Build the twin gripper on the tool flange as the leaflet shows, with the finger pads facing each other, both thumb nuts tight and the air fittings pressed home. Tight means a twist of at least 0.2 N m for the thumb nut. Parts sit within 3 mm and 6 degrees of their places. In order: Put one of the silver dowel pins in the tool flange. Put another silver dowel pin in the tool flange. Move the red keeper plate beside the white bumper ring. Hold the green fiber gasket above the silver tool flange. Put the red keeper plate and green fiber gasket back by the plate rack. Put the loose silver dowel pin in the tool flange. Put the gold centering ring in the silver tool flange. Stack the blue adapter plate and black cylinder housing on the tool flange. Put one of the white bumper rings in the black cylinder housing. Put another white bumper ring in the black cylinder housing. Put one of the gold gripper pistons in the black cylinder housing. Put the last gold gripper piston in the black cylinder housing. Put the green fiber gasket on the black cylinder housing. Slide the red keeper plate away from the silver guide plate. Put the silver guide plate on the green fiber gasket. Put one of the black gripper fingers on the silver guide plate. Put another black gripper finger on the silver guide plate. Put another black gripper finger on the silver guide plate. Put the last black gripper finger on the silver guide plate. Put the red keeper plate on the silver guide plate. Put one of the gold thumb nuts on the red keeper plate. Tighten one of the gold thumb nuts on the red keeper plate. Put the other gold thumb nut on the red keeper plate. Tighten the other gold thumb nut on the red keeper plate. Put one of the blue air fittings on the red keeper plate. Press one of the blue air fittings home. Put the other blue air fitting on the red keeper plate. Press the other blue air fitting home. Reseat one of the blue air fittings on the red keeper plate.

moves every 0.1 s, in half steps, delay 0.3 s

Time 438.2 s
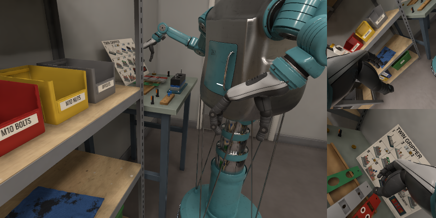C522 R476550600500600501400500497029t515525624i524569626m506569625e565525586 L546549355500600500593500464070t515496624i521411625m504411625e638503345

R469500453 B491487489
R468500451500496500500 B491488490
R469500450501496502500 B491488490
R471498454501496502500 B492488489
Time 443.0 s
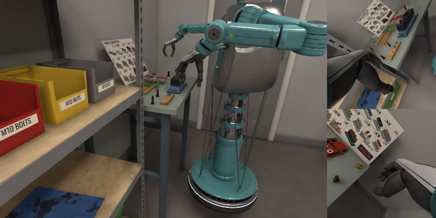C522 R516550675500600500402500520029t515525624i524569626m506569625e610496681 L532549461500600500572500431070t515496624i521411625m504411625e614502414

hold
hold
hold
hold
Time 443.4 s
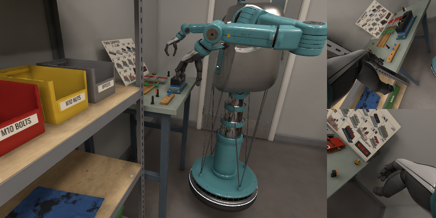C522 R518549677500600501402500521029t515525624i524569626m506569625e614496684 L531549463500600500571500430070t515496624i521411625m504411625e613502418

hold
R488502493
R475506485
R462510476
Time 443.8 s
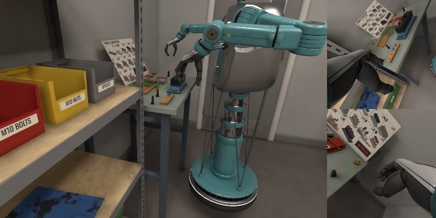C522 R518550677500600501402500521029t515525624i524569626m506569625e614496684 L531549463500600500571500430070t515496624i521411625m504411625e613502417

R451516463
R447520459
R446522462
R448524465
